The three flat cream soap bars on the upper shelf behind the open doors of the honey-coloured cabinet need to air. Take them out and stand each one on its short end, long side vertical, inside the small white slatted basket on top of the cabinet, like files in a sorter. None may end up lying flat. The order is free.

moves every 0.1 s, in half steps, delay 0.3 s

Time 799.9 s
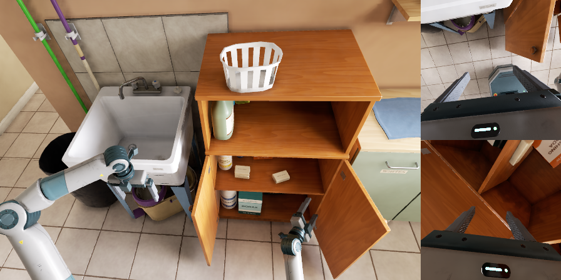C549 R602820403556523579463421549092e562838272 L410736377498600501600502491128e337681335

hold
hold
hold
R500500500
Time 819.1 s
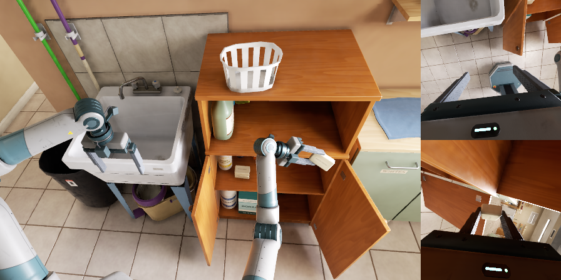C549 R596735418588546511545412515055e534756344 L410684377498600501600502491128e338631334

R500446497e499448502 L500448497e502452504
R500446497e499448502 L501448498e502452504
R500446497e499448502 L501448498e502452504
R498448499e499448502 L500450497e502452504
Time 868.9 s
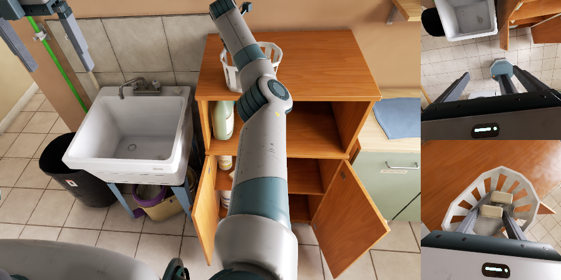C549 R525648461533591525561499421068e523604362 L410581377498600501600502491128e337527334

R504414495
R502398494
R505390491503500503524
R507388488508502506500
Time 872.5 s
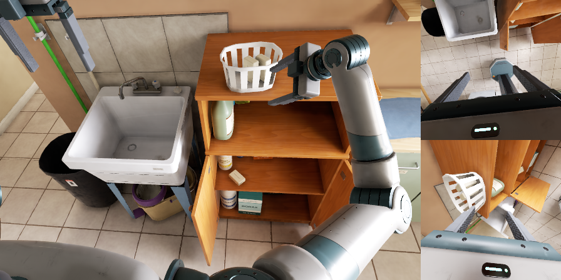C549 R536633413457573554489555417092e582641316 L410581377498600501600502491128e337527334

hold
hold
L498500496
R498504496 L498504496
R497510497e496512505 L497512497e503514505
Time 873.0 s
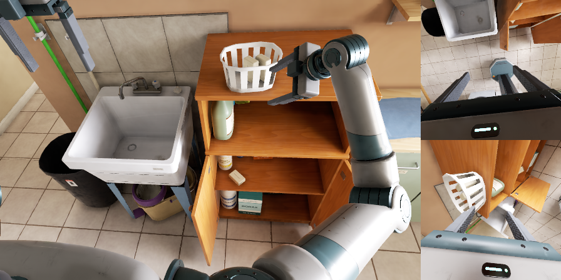C549 R536633413457573554490555417092e582641316 L410581377498600501600502491128e337527334

R497520497e496522505 L497520497e503524505
R498526499e497530507 L497528497e505534504
R498534499e498536506 L498534499e505540504
R498542499e498544506 L500542497e505548504
R498550496e497550503 L498550496e503554505
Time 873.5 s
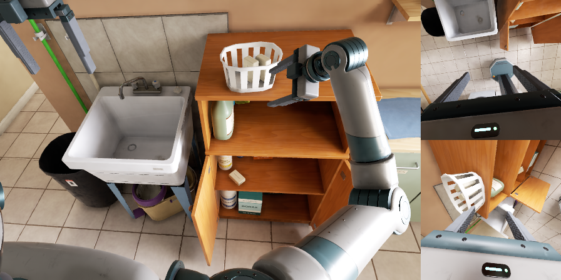C549 R536635413457573554490555417092e582644316 L410584377498600501600502491128e337530334

R498556496e496556502 L498556496e502558507
R498562496e496558499 L497564497e499560507
R497556497e496556502 L497558497e502556507
R498554499e497552503 L497556497e502556507
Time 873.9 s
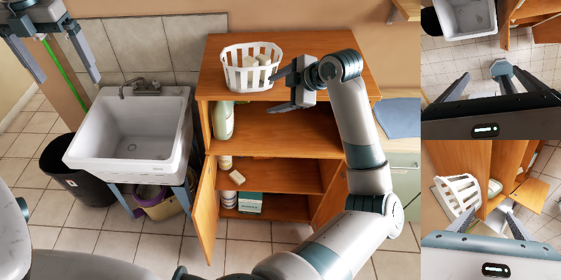C549 R536642413457573554490555417092e582650316 L410591377498600501600502491128e337536334

R498548499e497550503 L498550496e503554505
R500548497e497550503 L498550496e503554505
R498548496e496550505 L500550497e503552505
R498546496e496550505 L498548499e505552504
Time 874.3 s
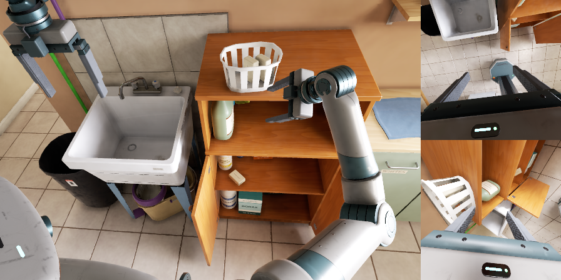C549 R536654413457573554490555417092e582662315 L410602377498600501600502491128e337548334

R497548497e496550505 L498548499e505552504
R498548499e498550506 L497548497e505552504
R498550499e497550503 L498550496e502554504
R498548499e497550503 L498550496e503554505
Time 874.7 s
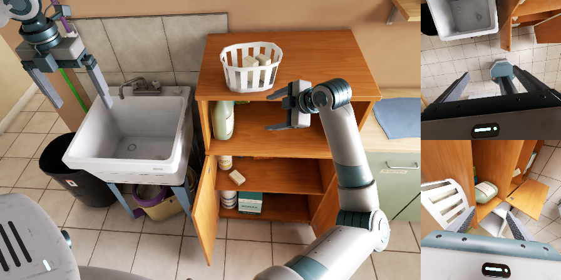C549 R536662413457573554490555417092e582669315 L410610377498600501600502491128e337555334

R498546496e496550505 L498548496e503554505
R498550496e497552503 L497550497e503554505
R497550497e497552503 L497550497e503554505
R498550499e497550503 L498550499e503552505
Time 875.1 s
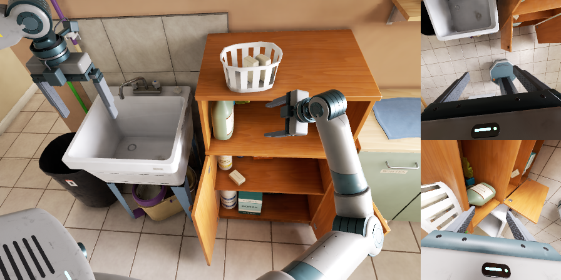C549 R536671413457573554490555417092e582678315 L410619377498600501600502491128e337564334

R498546499e496548505 L500548497e503552505
R500546497e496548505 L500548497e505550504
R500546497e496548505 L498548496e503552503
R497546497e498550506 L497546497e503552503
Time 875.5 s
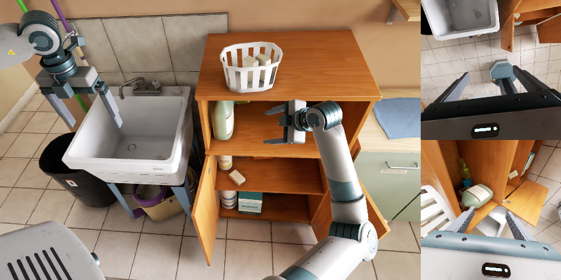C549 R536680413457573554490555417092e582687315 L410628377498600501600502491128e337573334

R497550497e497552503 L497550497e502554504
R497550497e497550503 L497550497e503554505
R498548499e497550503 L498548499e503552505
R500544497e499548504 L500546497e505552504
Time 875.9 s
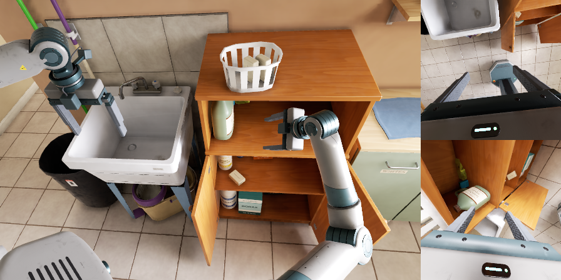C549 R536688413457573554490555417092e582696315 L410637377498600501600502491128e337581334

R500546497e498550506 L500548497e505554504
R500552497e497554503 L498554496e502556504
R498550499e497552503 L497552497e502554504
R498550499e497552503 L497550497e502554504
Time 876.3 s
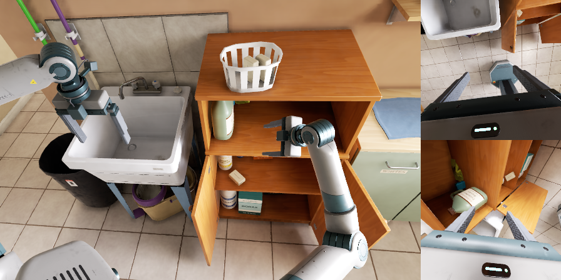C549 R536697413457573554490555417092e582705315 L410646377498600501600502491128e337590334

R497548497e496550505 L498548499e505554504
R497550497e497552503 L498550499e503554505
R498548499e497550503 L500548497e503552505
R498548499e497550503 L498550496e502552504
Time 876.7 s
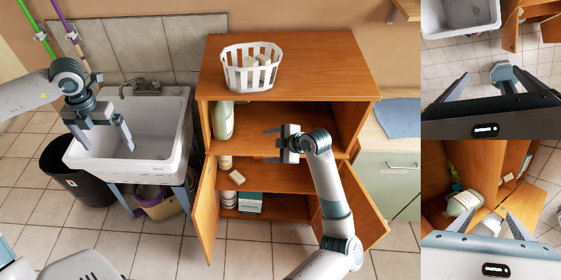C549 R536706413457573554490555417092e582714315 L410655377498600501600502491128e337600334

R500546497e497550503 L497548497e503552503
R500550497e497552503 L497552497e502554504
R500548497e497550503 L498548499e502552504
R498548499e497548503 L500548497e503552505
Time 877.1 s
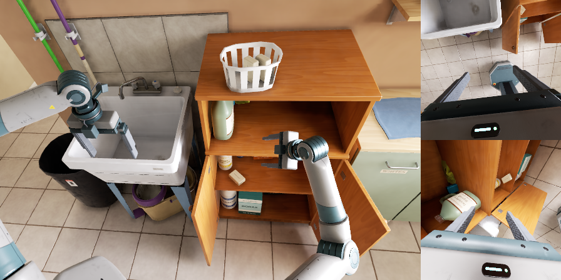C549 R536715413457573554490555417092e582723315 L410664377498600501600502491128e337608334

R498544499e498548506 L500544497e503550503
R497540497e498546506 L497542497e504550501
R497534497e498542509 L497536497e506546499
R497526497e497532507 L498528499e506536502
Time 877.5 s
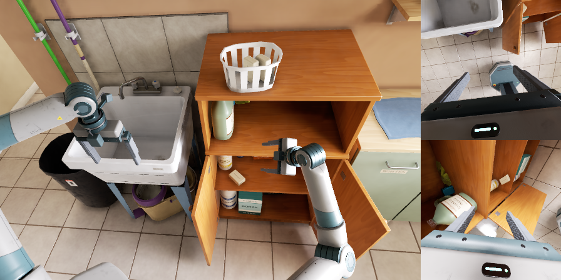C549 R536724413457573554490555417092e582732315 L410673377498600501600502491128e337617334

R500518497e498522506 L498518499e505526504
R500510497 L500510497
hold
hold
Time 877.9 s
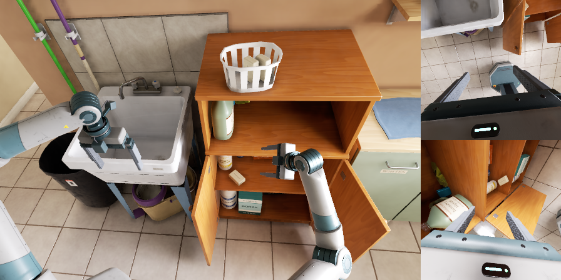C549 R536731413457573554490555417092e582739316 L410680377498600501600502491128e337625334

hold
R498500499
R498506499e497508503 L497508497e502510504
R498518499e497520503 L497520497e502522504
